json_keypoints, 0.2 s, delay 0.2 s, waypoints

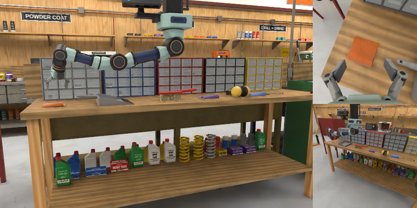R 690 -105 1012, 19 -49 -85, -94 -35 0, 96. Base. Camera 579 1427 1132, -31 -94 -15, -95 31 -1
{"arm": {"points": [667.7, -45.3, 1113.4, 744.6, -84.0, 1011.7, 636.2, -125.1, 1011.4]}, "base": [0.0, 0.0, 0.000]}

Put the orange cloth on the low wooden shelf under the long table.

{"arm": {"points": [667.2, -45.4, 1078.4, 744.5, -83.5, 976.7, 636.4, -125.6, 976.5]}, "base": [0.0, -0.5, 0.000]}
